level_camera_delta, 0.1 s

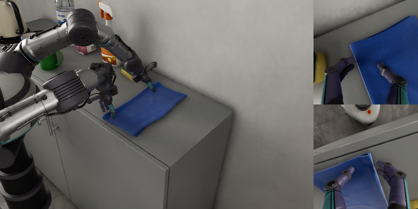R -150 657 822, 6 99 10, -59 -4 81, 39, tips 0 -26 96, 8 24 97, -8 24 97. L -6 658 998, 42 83 36, 41 18 -89, 39, tips 0 26 96, 8 -24 96, -8 -25 97. Camera 1536, 1 60 80, 100 -2 0

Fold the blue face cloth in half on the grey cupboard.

R497499503500500500499t500500500i500501500m500501500 L497499503500500500499t500499500i500500500m500500500
